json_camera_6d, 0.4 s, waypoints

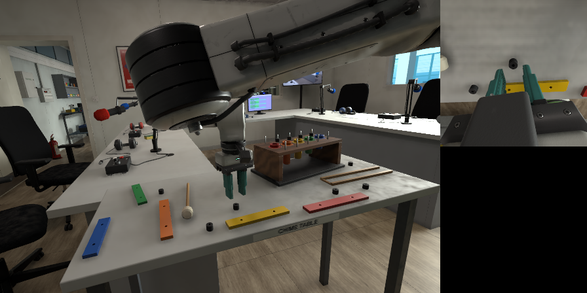R 45 131 617, 7 97 25, 90 -17 41, 32. Base. Camera 340, -6 -97 -25
{"arm": {"position": [0.045, 0.131, 0.617], "rotation": [-0.434, -0.199, 0.879, 0.898, -0.168, 0.406], "gripper": 0.032}, "base": [0.000, 0.000, 0.000]}

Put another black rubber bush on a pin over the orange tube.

{"arm": {"position": [0.047, 0.160, 0.624], "rotation": [-0.434, -0.199, 0.879, 0.899, -0.166, 0.406], "gripper": 0.032}, "base": [0.000, 0.000, 0.000]}
